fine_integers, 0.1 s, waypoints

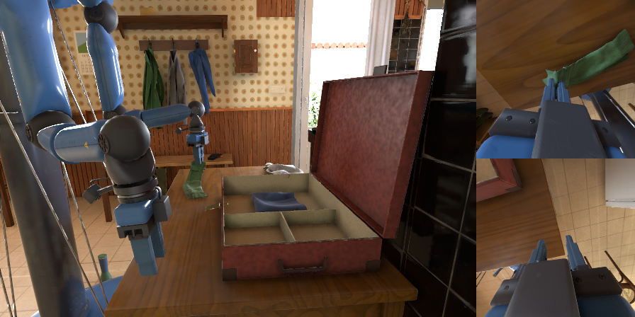R 381 -461 99, 9 -1 -100, -5 -100 0, 40. L 405 242 99, 0 1 -100, -50 -87 -1, 8. Base. Camera 518 -887 388, 5 97 -24, 100 -6 -2
38142,-46082,9926,31341,-853,1444,4035,40457,24228,9927,-30290,8054,-43,788,0,0,0

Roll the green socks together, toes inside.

38154,-46085,10298,31344,-853,1439,4035,40469,24225,10301,-30274,7902,-105,808,-11,-61,1
